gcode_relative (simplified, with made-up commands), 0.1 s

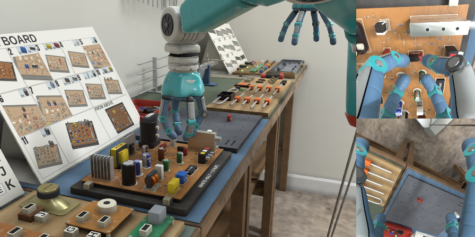R 286 49 210, 0 0 -100, 0 100 0, 126, tips 0 -73 123, 72 0 123, 0 72 123, -72 0 123. L 335 517 50, 0 0 -100, -49 -87 0, 25, tips 0 19 124, 19 0 124, 0 -19 124, -19 0 123. Base. Camera -154 1114 296, 62 -74 -27, -77 -64 0

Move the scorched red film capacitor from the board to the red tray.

T2 G91 G1 X0.0 Y0.0 Z0.0 A-0.1 B0.2 C0.0 S25.5
